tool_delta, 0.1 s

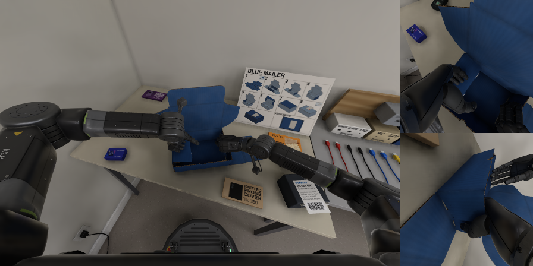R 114 570 414, -8 67 74, -99 2 -13, 0, tips 16 37 124, 26 50 125, 4 50 123, -12 48 122, -27 48 109. L -46 489 357, 58 79 19, 79 -49 -38, 62, tips 15 -8 124, 21 -85 125, 4 -86 125, -13 -86 122, -27 -88 110. Base. Head 0 49. Camera 1409, 0 76 65, 100 0 0

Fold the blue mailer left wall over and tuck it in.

R503500504500501500500t502529487i494486493m500497498r501496498l500499500 L497495506498498504499t500500500i500500500m500500500r499498500l499499499 B500500500 E500500
